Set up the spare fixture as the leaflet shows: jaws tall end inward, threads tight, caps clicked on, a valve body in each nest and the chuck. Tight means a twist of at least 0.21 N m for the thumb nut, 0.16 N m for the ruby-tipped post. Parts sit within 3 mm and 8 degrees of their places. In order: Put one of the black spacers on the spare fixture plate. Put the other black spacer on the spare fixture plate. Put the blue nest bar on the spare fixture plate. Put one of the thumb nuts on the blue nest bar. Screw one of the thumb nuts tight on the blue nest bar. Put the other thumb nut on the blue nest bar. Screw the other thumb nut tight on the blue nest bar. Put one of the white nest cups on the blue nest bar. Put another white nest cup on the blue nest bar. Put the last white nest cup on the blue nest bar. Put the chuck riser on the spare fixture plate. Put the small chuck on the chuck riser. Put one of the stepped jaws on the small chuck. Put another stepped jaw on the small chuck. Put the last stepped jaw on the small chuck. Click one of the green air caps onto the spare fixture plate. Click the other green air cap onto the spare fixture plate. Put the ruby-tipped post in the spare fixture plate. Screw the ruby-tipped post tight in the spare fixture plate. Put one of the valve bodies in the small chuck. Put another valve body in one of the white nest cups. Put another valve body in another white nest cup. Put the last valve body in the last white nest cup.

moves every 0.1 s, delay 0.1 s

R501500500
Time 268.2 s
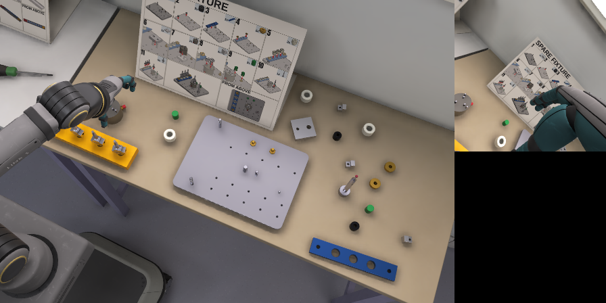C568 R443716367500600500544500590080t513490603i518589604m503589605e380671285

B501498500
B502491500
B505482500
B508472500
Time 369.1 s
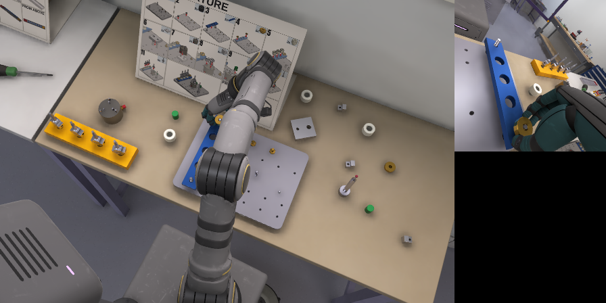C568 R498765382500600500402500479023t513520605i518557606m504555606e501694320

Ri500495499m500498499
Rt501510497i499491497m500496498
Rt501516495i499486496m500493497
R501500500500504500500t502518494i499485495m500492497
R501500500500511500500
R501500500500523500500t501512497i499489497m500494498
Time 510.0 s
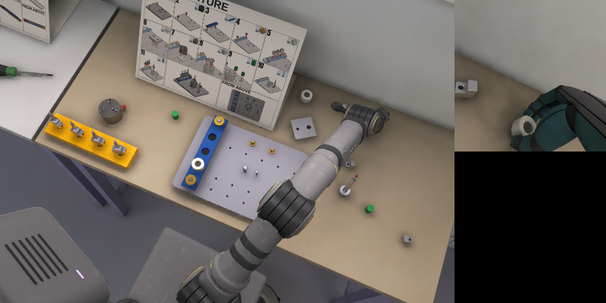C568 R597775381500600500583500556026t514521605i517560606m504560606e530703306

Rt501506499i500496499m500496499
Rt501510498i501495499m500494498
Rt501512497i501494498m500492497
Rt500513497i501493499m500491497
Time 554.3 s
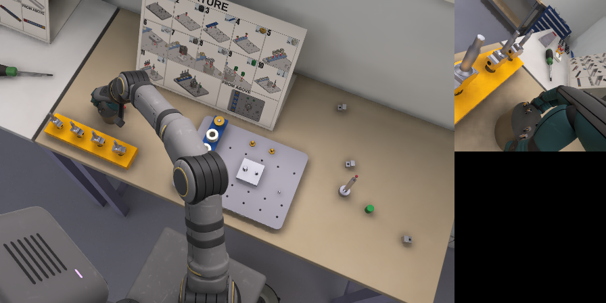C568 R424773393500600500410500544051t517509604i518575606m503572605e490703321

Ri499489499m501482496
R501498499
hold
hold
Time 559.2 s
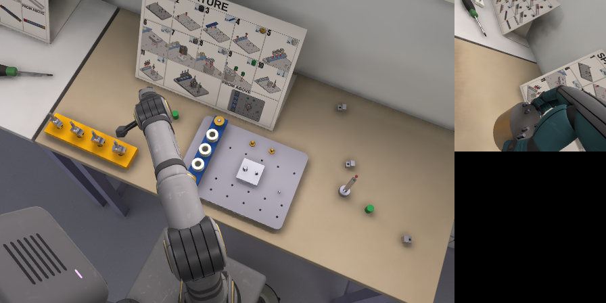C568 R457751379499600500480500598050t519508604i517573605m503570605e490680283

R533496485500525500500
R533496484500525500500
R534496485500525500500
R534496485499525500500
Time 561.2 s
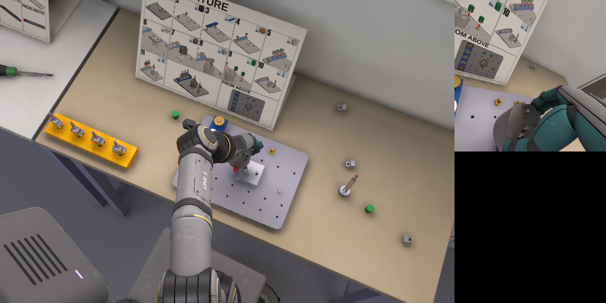C568 R513753351499600500593500536050t519508604i517573605m503570605e488679265

R516516490500509500500
R509516495
R504514498
R501508500
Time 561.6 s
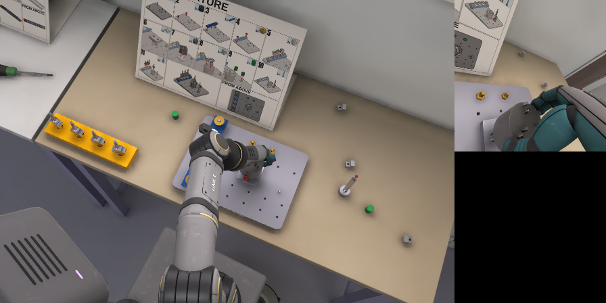C568 R518758348499600500596500527050t519508604i517573605m503570605e489679267

hold
hold
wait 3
R501498500500500499500
R500499500501500499500
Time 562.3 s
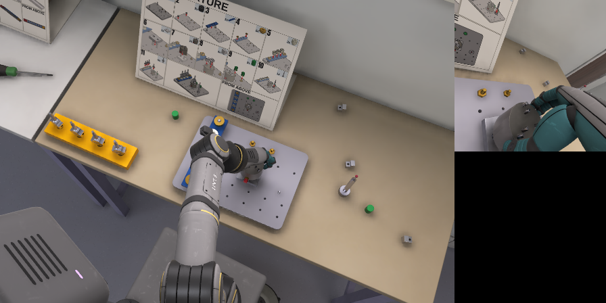C568 R518760348500600500596500526050t519508604i517573605m503570605e489679268

R500500500
R500501500
R501501500
R501501500
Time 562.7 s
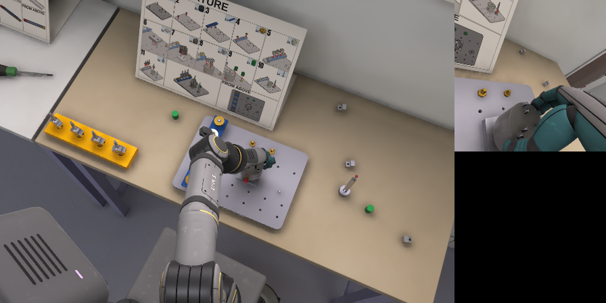C568 R518761348500600501597499526050t519508604i517573605m503570605e489679268

R501501500
R501501500
R501501500
R501501500
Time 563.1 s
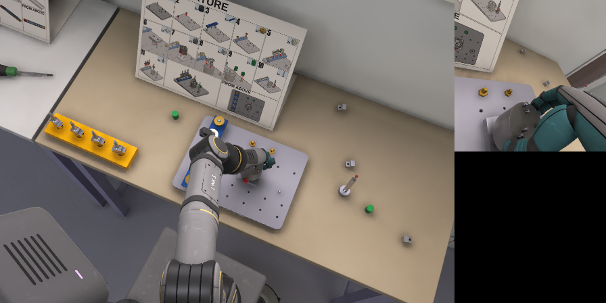C568 R518762348500600501596499526050t519508604i517573605m503570605e489679268

hold
hold
hold
R501499499
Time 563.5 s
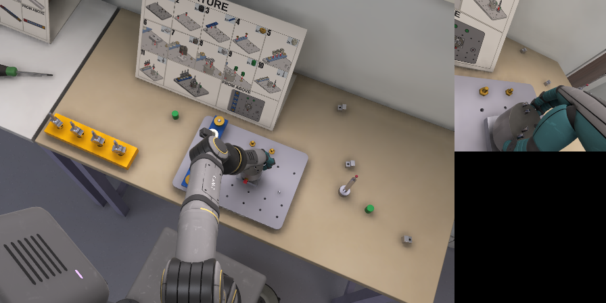C568 R518763348500600501596499526050t519508604i517573605m503569605e489679269

R501500499500500499500
R501502500
R501503500
R501503500
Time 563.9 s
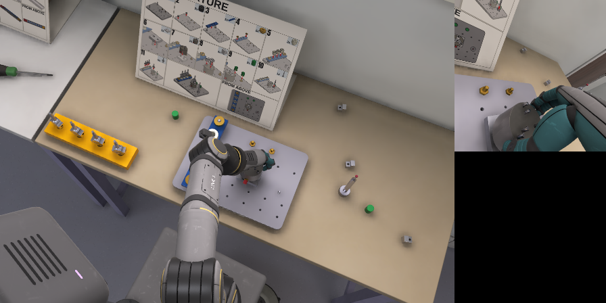C568 R518763348501600501596499526050t520508604i517573605m503569605e489679269

R501502500
R501501500
hold
R501500500
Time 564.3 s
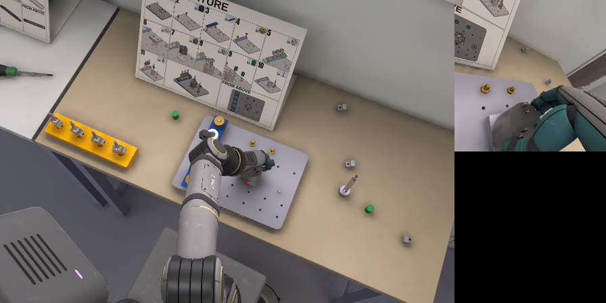C568 R518765348501600501596498526050t520508604i517573605m503569605e490679270

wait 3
R501501500t499511499i500496500m500499500
Rt499500500i500499500m500499500
Rt500499500i500501500m500501500
Rt500499500i500502500m500501500
Rt500499500i500502500m500502500
Rt500498500i500503500m500503500
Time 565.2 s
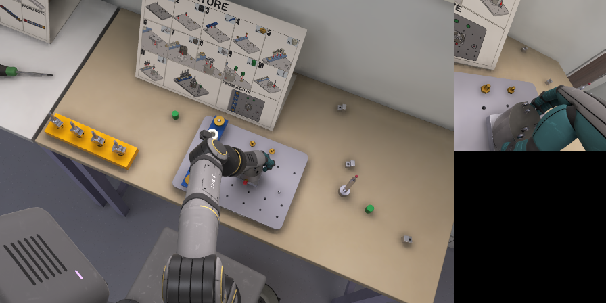C568 R518765348501600501596498526056t520505604i518575605m503572605e490678270

Rt497491500i500507500m500508500
Rt495489500i500511500m501511500
Rt495492500i500507500
Rt496497500i500502500
hold
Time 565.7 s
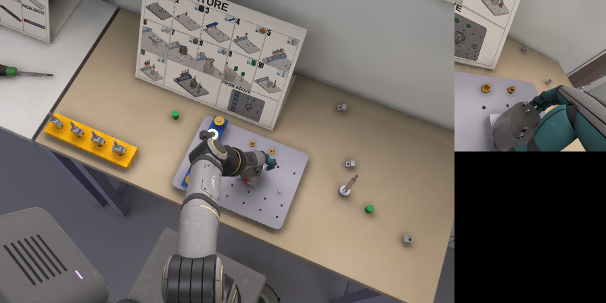C568 R518765348501600501596498526076t515495604i518585605m504583605e490679270

Rt498500500i500499500m500501500
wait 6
R500496501
R500492501499501501500
R500484501499502501500
R502478500499503501500
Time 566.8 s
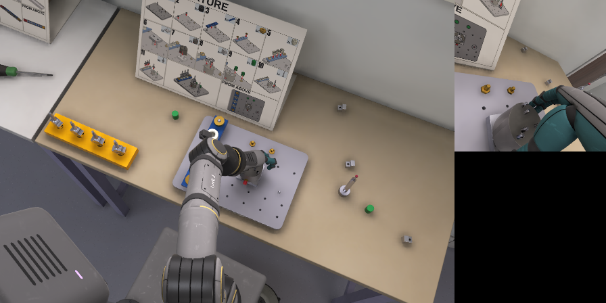C568 R518764348501600501596498526076t513495604i518584605m504584605e490679270

R505472501500506501500
R507469502500507501500
R507477503500507501500
R504487502
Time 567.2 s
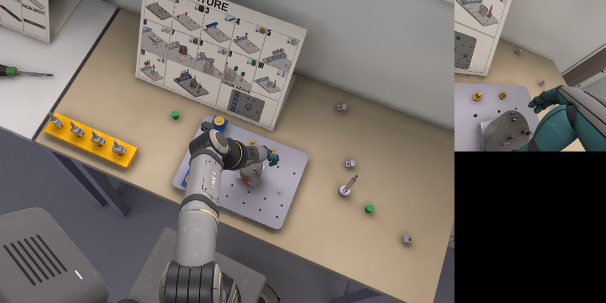C568 R519755349500600501598500520076t513495604i518584605m504584605e489679268

hold
hold
hold
R510496504500506501500t500505500i500496500m500498500
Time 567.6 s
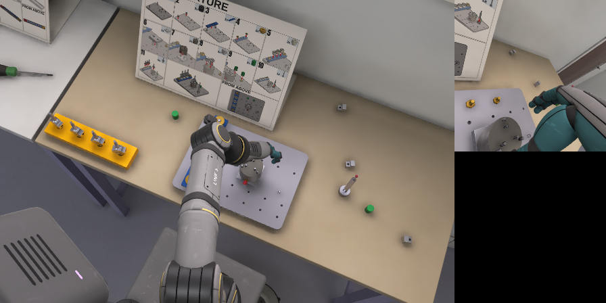C568 R519753349500600500598500517076t513495604i518584605m504584605e489679268

R519493509500513501500t500510500i500491500m500492500
R529493513500520502500t500513500i500487500m500488500
R533495516500523502500t500513500i500488500m500488500
R534497516500524502500t500514500i500488500m500488500
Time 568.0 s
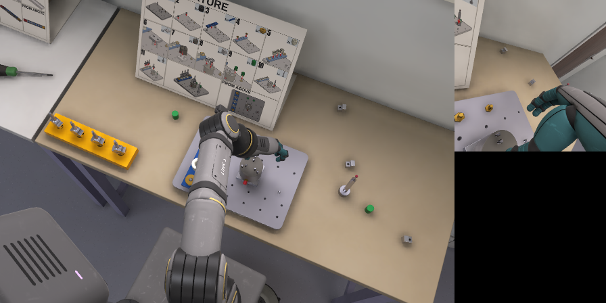C568 R525751352498600501600502503055t513505604i518573605m504574605e491678272

R534498516500524502500t500506500i500493500m500488500
R534498516500524502500t500505500i500495500m500495500
R534497516500524502500t500503500i500496500m500495500
R534498515501524501500
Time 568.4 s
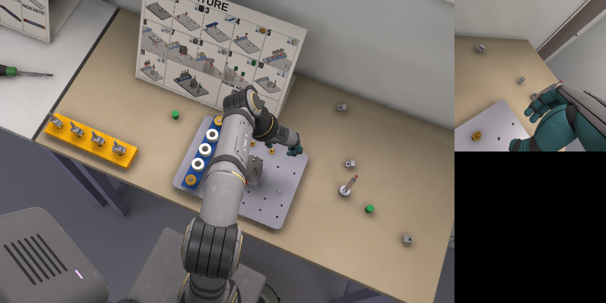C568 R536750357496600501597504476036t513515604i517563605m504563605e496680284

R534498514501524501500
R533500512501523501500t501514497i500491498m500494498
R532501510501523501500t500502500i500498500m500499500
R531503508501524501500i500502500m500501500
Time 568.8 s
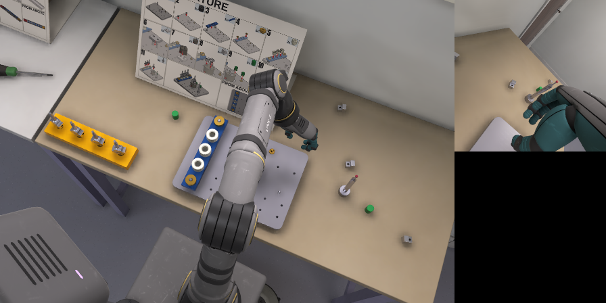C568 R548750362494600503585506449021t514523603i517556604m504558605e504686298

R530503506501524501500
R529504504501524501500
R528506503502524501500
R527507501502524501500t500499500
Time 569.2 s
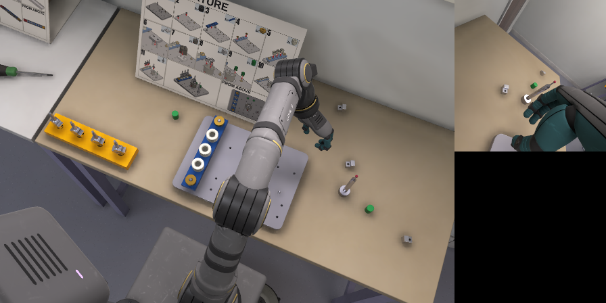C568 R556751364494600505571508430029t513519604i517561605m504560605e509690304

R527508500502524501500
R527508499501523501500
R527508499501523500500
R527509498501523500500
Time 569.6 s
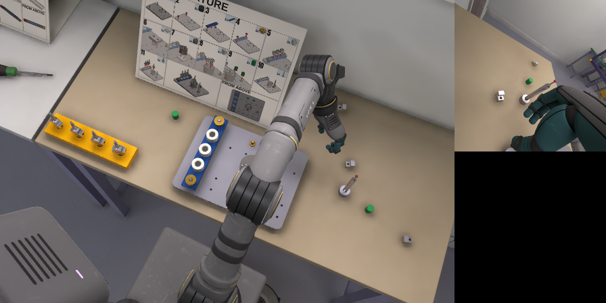C568 R565753364495600509549510414030t513518604i517561605m504560605e515697311

R526509498501524500500
R527509498502524500500
R527510496502524500500
R527513492502523500500
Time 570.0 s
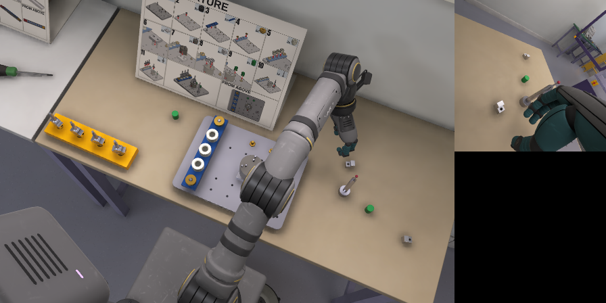C568 R573756364498599511525511404030t513518604i517561605m504560605e522707317

R526518486501521500500
R523522482500518500500
R519525481500513500500
R513526485500508500500
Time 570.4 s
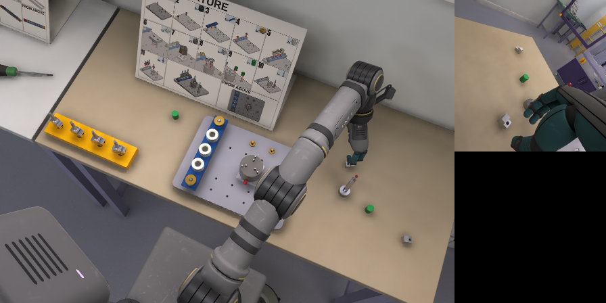C568 R582763359500599512500512401030t513518604i517561605m504560605e530719318

R508526490500504500500
R503522495
R501517498
hold
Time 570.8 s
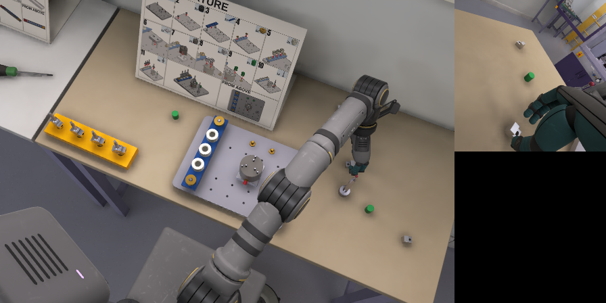C568 R584770356501599512496512401030t513518604i517561605m504560605e531718317

R500504500
hold
hold
R500503500
R500506500
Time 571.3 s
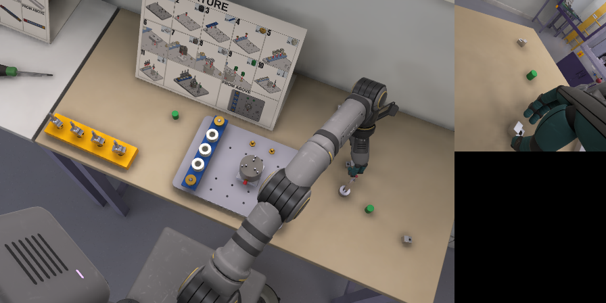C568 R584772356501599512497512401030t513518604i517561605m504560605e531718317

R500510500500501501500
R500511500
R500510500
R500509500
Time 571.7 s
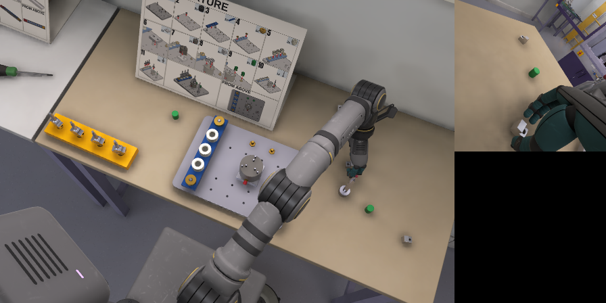C568 R584775356500599512496512401030t513518604i517561605m504560605e531719317

R500507500
R500506500
hold
hold
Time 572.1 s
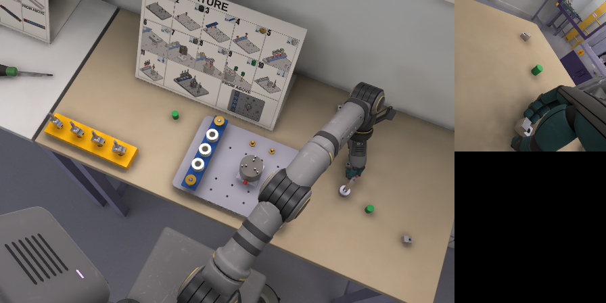C568 R584778356500599512496512401030t513518604i517561605m504560605e531720318

hold
Rt500506500m500494500
Rt500507501i500495501m500495501
Rt500507501i501495501m500495501
Rt501508500m500494500
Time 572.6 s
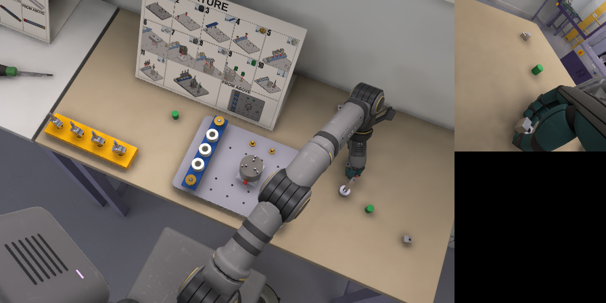C568 R584778356500599512496512401022t513523605i518559606m504556606e531720318

Rt501508500
Rm500496499
Rt500507499m500496499
Rt500508498m500494498
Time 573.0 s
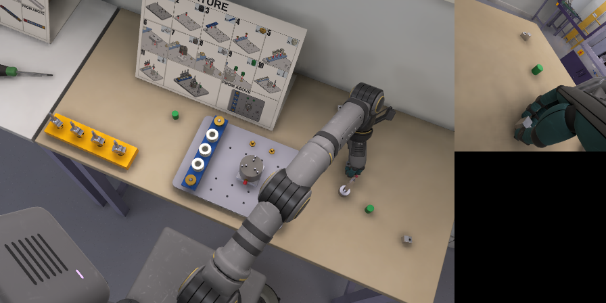C568 R584778356500599512496512401012t514529606i518556606m504552606e531720318

Rt499507498m500492498
Rt498506498m500492497
Rt497505498m500491496
Rt496505498
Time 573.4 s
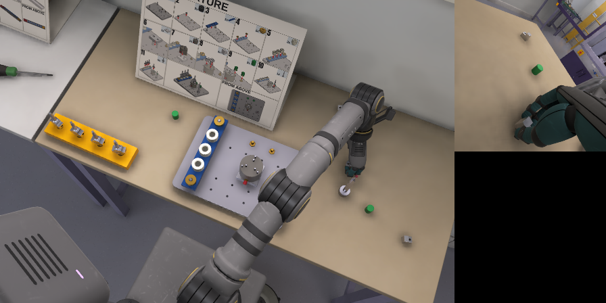C568 R584778356500599512496512401011t514529605i518556606m503551606e531720318

hold
hold
R501496500
R500492501500499500500
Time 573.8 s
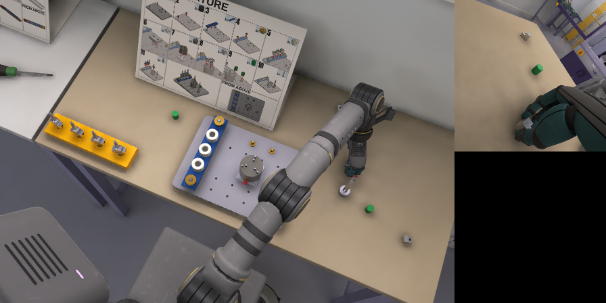C568 R584778356500599512496512401012t512528605i518556606m503550605e531720318

R500485502t498505499m501500500
R499479502500497500500t498508498m502501500
R498472503500495500500t498512496
R495468505500491500500m502497498
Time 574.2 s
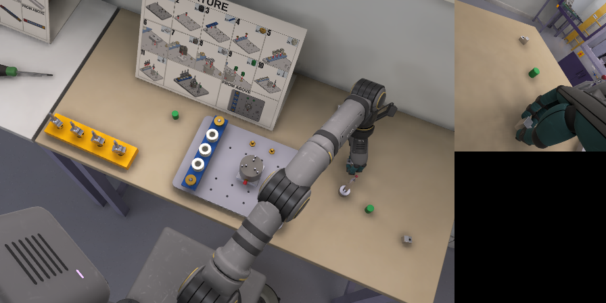C568 R584773357500599512497512401012t511530605i518556606m504553606e531719318

R491469507500487500500t499510497i500498500m501493497
R487473508500482500500t499510497i500498500
R483478508500479500500
R481481508500476500500
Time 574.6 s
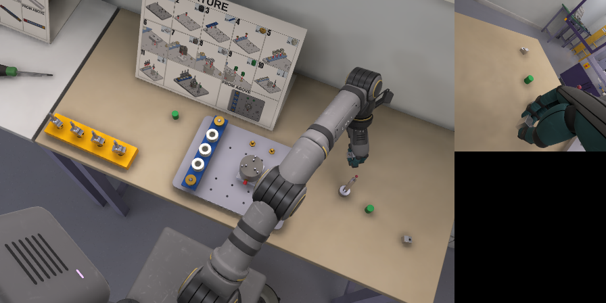C568 R581764359498599512512512401011t510533604i519557606m505555607e528715317

R480483508500476500500
R480485509500475500500
R481486508500475500500
R481486508500475500500e485477486
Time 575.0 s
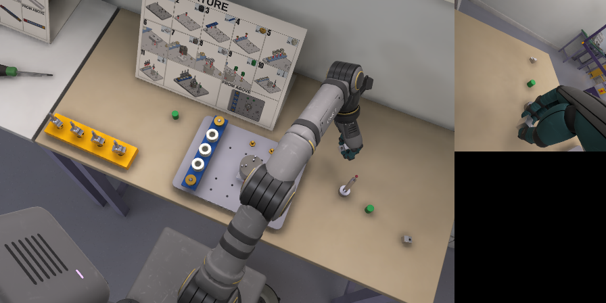C568 R574758362495599511542512410011t510533604i519557606m505555607e520703314

R481487505500475500500
R480488504500475500500
R480490502500475500500
R480491501500475500500
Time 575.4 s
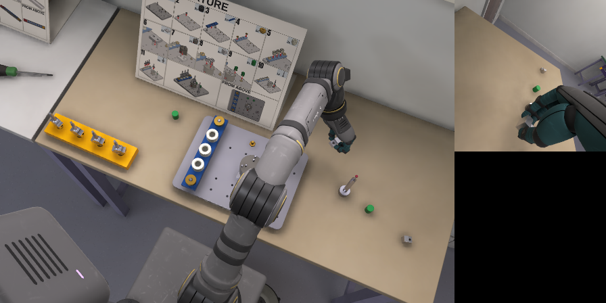C568 R568754364492599509563512423011t510533604i519557606m505555607e516697310

R480492499499476500500
R480493497499476500500
R480495495499476500500
R479496494500475500500
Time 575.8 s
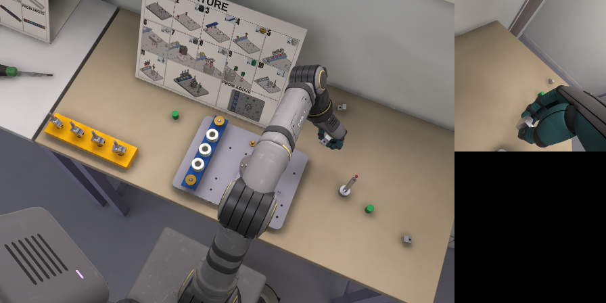C568 R560752363490599506583511446011t510533604i519557606m505555607e510689301

R479497493500475500500
R479497493500475500500
R479498492500475500500
R479498492500475499500
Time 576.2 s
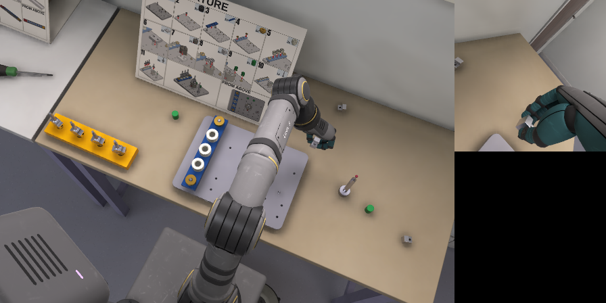C568 R554751361489599503594511468011t510533604i519557606m505555607e506685295

R480498491500475499500
R480498492500475499500
R480498492500476500500
R479498492500476500500
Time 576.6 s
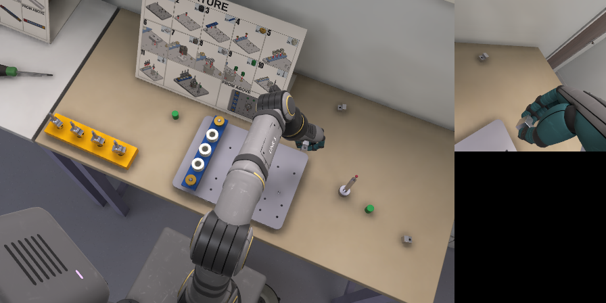C568 R547751358490600500599510496011t510533604i519557606m505555607e500681286

R479498492500476500500
R479498492500475500500
R479498492500475500500
R479498492500475500500
